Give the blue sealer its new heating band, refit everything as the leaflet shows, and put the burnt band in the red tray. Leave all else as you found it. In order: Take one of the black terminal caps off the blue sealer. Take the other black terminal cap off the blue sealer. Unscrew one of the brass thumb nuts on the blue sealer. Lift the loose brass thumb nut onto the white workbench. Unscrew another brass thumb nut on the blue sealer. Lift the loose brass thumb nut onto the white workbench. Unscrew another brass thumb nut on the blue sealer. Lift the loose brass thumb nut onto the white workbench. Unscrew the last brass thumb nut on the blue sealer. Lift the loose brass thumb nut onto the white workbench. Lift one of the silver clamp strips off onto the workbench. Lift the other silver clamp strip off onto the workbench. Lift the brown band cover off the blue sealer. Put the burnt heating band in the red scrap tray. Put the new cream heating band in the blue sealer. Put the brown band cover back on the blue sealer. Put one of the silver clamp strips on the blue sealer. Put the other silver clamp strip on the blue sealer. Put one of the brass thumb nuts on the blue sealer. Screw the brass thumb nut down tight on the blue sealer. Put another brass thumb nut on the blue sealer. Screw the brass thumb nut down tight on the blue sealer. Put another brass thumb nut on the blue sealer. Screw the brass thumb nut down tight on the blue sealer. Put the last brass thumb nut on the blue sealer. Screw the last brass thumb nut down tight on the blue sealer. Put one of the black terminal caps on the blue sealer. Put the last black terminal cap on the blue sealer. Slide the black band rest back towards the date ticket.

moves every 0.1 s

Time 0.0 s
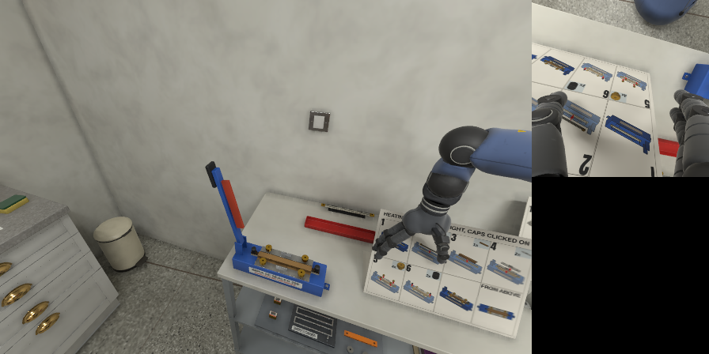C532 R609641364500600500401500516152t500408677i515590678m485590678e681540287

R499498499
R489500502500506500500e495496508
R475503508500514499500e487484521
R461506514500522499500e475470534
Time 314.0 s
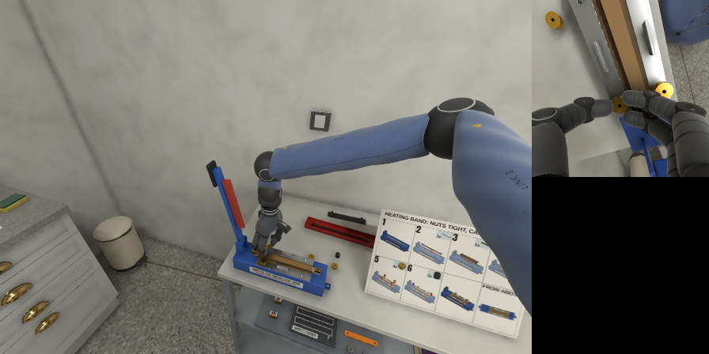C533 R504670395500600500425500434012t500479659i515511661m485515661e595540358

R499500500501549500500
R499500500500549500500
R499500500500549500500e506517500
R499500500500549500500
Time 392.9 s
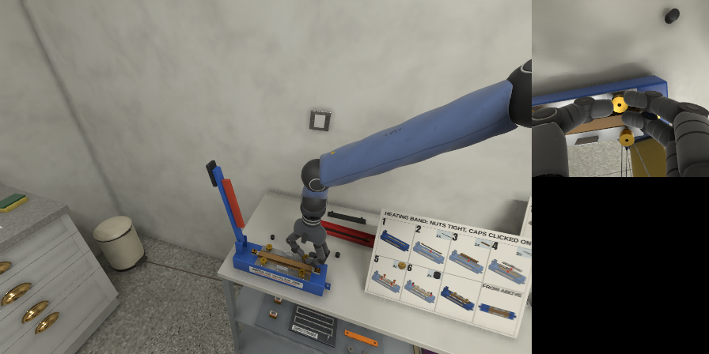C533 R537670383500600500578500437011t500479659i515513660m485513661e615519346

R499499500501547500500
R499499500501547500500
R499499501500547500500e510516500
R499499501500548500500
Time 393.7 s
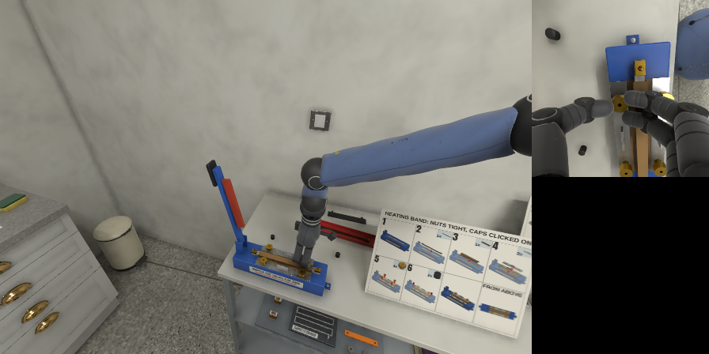C533 R536670383500600500445500417011t500480659i515513660m485513660e623532345

R500499500500547500500
R500499500500546500500
R500499500500544500500e505509499
R500499500500543500500e500501500
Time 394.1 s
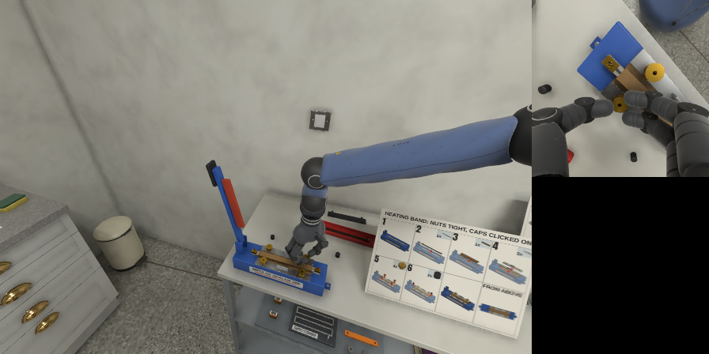C533 R536670383500600500404500472011t500480659i515514660m485513661e625537345

R500500499501544500500
R500500499501546500500
R500500499500547500500e506515499
R500499500500548500500
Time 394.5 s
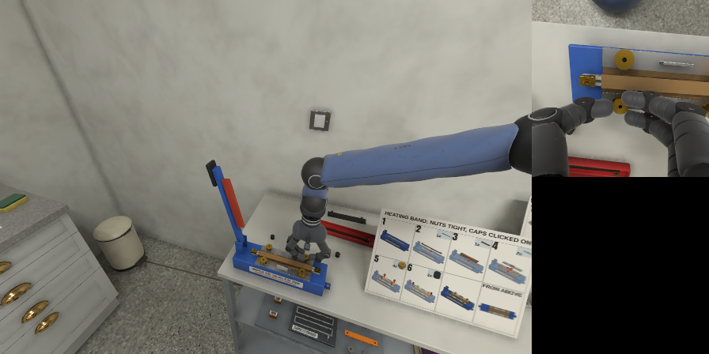C533 R536670383500600500409500541011t500480658i515510659m485517661e627541345

R500499501500548500500i500497498m500488495e504512499
R501499501500548500500t500508497i500498499m500486494
R501498501500548500500
R501498501500534500500
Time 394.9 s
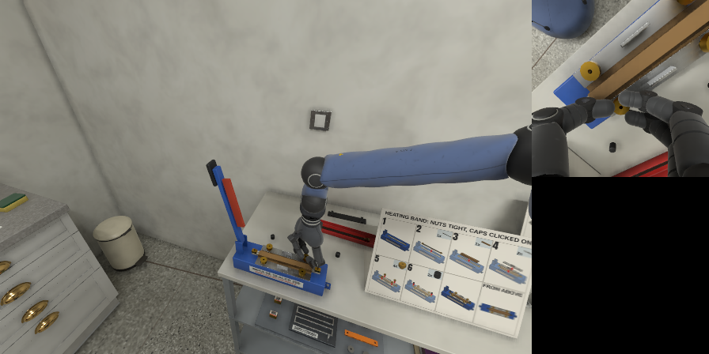C533 R536669383500600500457500590008t500481658i515506659m485518662e629547344

R501499501500514500500i500501500m500487494
hold
hold
R502499501500515500500i500503501m500486493e495483501
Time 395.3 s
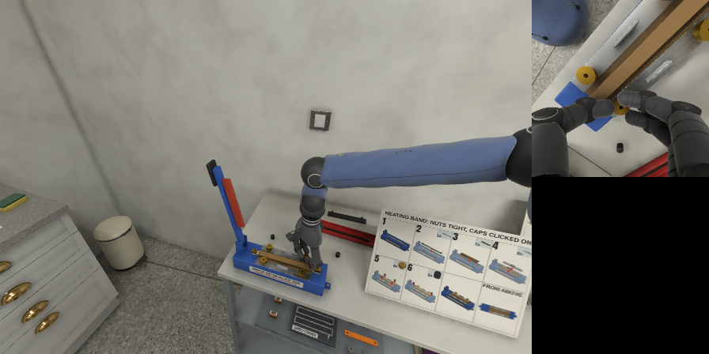C533 R536670383500600500466500594008t500481658i515505658m485518663e629548344

R502499501500527500500
R502498501500519500500
R502498501500507500500t500507496i500502500m500487494e502500499
hold
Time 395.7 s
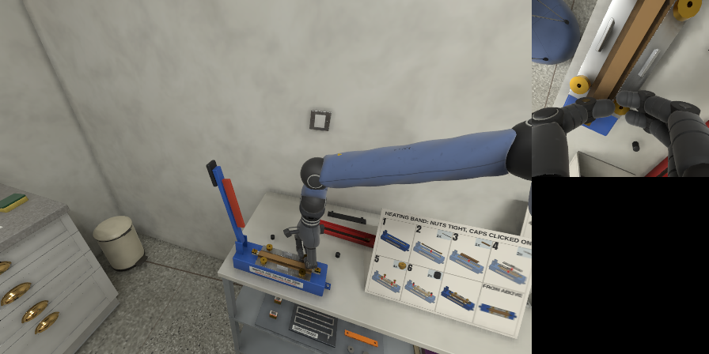C533 R536670383500600500488500599007t500481659i515504658m485518663e628544345

hold
Rt500505497i500502500m500490496
Rt500502499i500501500m500496499
Rt500499500m500501500
Rt500498500i500503500m500502500
